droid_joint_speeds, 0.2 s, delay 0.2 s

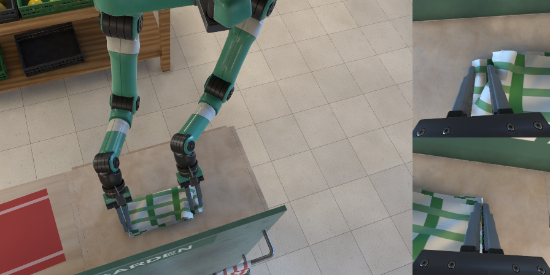R joints 23 10 93 -159 68 -31, 455 -311 1163, 65 7 -76, 11 -99 0, 3. L joints -45 28 67 151 73 55, 433 -72 1157, 59 7 -81, 12 -99 0, 21. Torso joints 621. Base. Camera 810 -250 2488, -41 19 -89, 27 96 8

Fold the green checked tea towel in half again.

[0.00, 0.00, 0.00, 0.00, 0.00, 0.00, 1.00, -0.04, 0.08, -0.18, -0.05, -0.05, 0.11, 0.91, 0.000, 0.000, 0.000, 0.00]
